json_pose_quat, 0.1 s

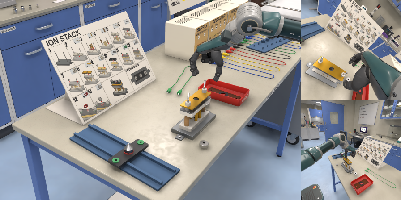R 437 -424 167, 2 1 -100, 99 -17 2, 56, tips 14 11 124, 24 82 125, 6 82 125, -10 40 66, -21 39 60. Base. Camera 167 528 636, 38 -78 -50, -90 -44 0
{"arm": {"position": [0.437, -0.424, 0.167], "rotation": [0.004, 0.764, 0.646, 0.009], "gripper": 0.056, "thumb": [0.014, 0.011, 0.124], "index": [0.024, 0.082, 0.125], "middle": [0.006, 0.082, 0.125], "ring": [-0.010, 0.040, 0.066], "little": [-0.021, 0.039, 0.060]}, "base": [0.000, 0.000, 0.000]}

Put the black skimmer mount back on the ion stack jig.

{"arm": {"position": [0.443, -0.405, 0.180], "rotation": [0.004, 0.766, 0.642, 0.005], "index": [0.024, 0.083, 0.125], "middle": [0.006, 0.083, 0.125]}}
